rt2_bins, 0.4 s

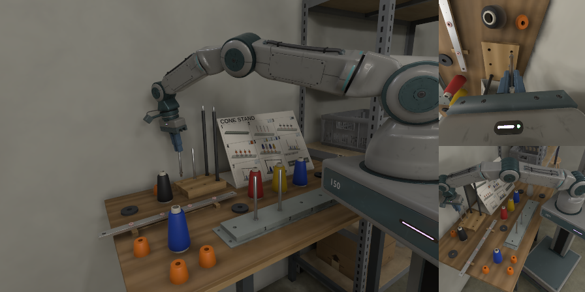R 521 -524 171, -15 -9 -99, 55 -83 -1, 9. Base. Camera 534 410 392, -18 -96 -23, -98 20 -5

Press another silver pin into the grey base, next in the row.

0 128 128 130 128 128 128 255 128 128 128
